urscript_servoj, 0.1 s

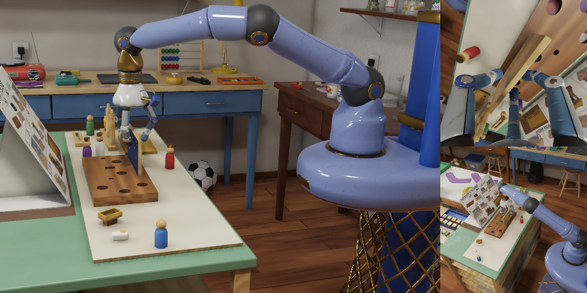R joints -6 58 -44 60 35 75 -34, 634 -161 114, -3 -4 -100, 100 3 -3, 36, tips 0 -30 146, 20 12 147, -20 13 146. Torso joints 507. Base. Camera 867 1225 521, -31 -90 -29, -95 31 4
servoj([-0.1018, 1.0175, -0.7761, 1.0447, 0.6119, 1.3108, -0.5909])
rq_move(191)
set_thumb([0.000, -0.030, 0.146])
set_index([0.020, 0.012, 0.147])
set_middle([-0.020, 0.013, 0.146])
set_torso([0.507])
set_base([0.000, 0.000, 0.0000])

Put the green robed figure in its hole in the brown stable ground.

servoj([-0.1009, 1.0134, -0.7771, 1.0399, 0.6095, 1.3184, -0.5892])
rq_move(185)
set_thumb([0.000, -0.028, 0.146])
set_index([0.022, 0.013, 0.147])
set_middle([-0.022, 0.014, 0.146])
set_base([0.000, 0.000, 0.0005])
